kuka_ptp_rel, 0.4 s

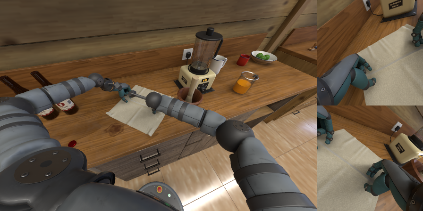R joints 77 -16 -94 67 -138 74 -93, 456 209 15, -1 10 -99, 99 11 0, 27, tips 15 26 124, 24 67 125, 6 68 125, -10 40 66, -22 39 60. L joints 56 83 -70 89 94 -39 4, 460 403 15, -1 -17 -98, -100 0 1, 14, tips 15 -26 124, 15 -67 125, 7 -43 74, -10 -40 66, -22 -40 59. Torso joints 731. Camera 125 37 489, 59 28 -76, 43 -90 0

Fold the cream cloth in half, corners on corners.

R: PTP_REL {A1 -0.06, A2 0.17, A3 0.37, A4 -0.41, A5 0.64, A6 -0.35, A7 -0.63}
R: GRIP(13.5)
R: SET_thumb({thumb_x 0.1, thumb_y 5.1, thumb_z 0.0})
R: SET_index({index_x 0.0, index_y -6.3, index_z 0.1})
R: SET_middle({middle_x 0.0, middle_y -3.8, middle_z 0.7})
L: PTP_REL {A1 -0.03, A2 -0.28, A3 0.08, A4 -0.69, A5 0.67, A6 -0.35, A7 -0.62}
L: GRIP(4.2)
L: SET_thumb({thumb_x 0.1, thumb_y -5.1, thumb_z 0.0})
L: SET_index({index_x 1.2, index_y 5.4, index_z 0.1})
